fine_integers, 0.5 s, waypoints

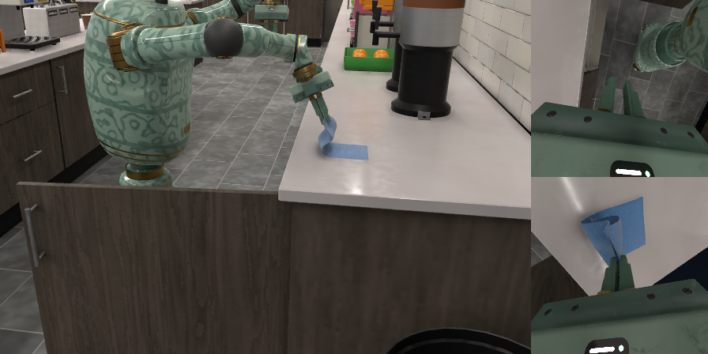R 604 -158 961, 45 -18 -88, 89 -1 46, 3. L 386 256 1106, 1 -29 -96, -100 0 -1, 14. Camera 659 -1584 1366, -14 91 -38, 99 16 1
60410,-15766,96109,19364,18352,2804,284,38642,25589,110646,20678,-20612,3167,1431

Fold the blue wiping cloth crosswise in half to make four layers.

66122,-15637,93554,20379,19691,767,0,38643,25618,110640,20668,-20605,3170,1431
